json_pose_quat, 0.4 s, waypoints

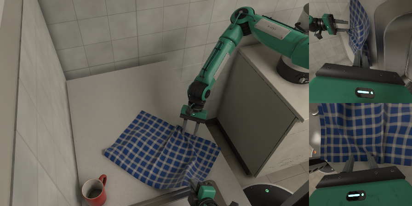R 478 -391 34, 26 34 -90, 81 -59 1, 41. L 578 -144 92, -6 -86 -51, 37 45 -81, 3. Camera 835 175 973, -21 -63 -75, -95 31 1
{"right": {"position": [0.478, -0.391, 0.034], "rotation": [0.095, -0.870, -0.442, -0.198], "gripper": 0.041}, "left": {"position": [0.578, -0.144, 0.092], "rotation": [0.069, 0.180, 0.850, -0.491], "gripper": 0.003}}

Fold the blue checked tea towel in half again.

{"right": {"position": [0.428, -0.357, 0.034], "rotation": [0.101, -0.856, -0.469, -0.194], "gripper": 0.054}, "left": {"position": [0.578, -0.143, 0.092], "gripper": 0.005}}
